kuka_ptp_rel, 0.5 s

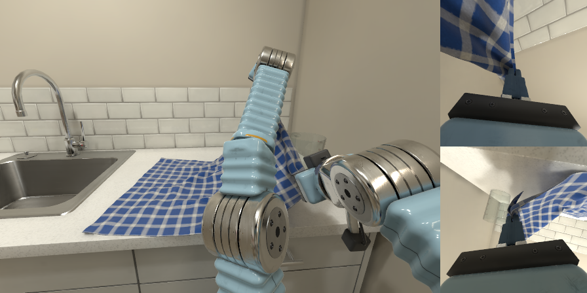R joints -62 48 43 51 -50 47 -3, 202 451 1020, 19 89 -42, -92 2 -38, 2. L joints 34 -10 -11 44 -42 49 -17, 182 732 1218, 22 97 -13, -81 26 53, 2. Torso joints 254. Camera -20 96 1204, 9 95 -29, 100 -9 0

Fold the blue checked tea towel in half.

R: PTP_REL {A1 0.06, A2 -0.08, A3 0.05, A4 0.02, A5 0.05, A6 0.05, A7 -0.05}
R: GRIP(0.0)
L: PTP_REL {A1 -0.85, A2 2.57, A3 -7.59, A4 0.00, A5 0.73, A6 -15.58, A7 -12.55}
L: GRIP(0.0)
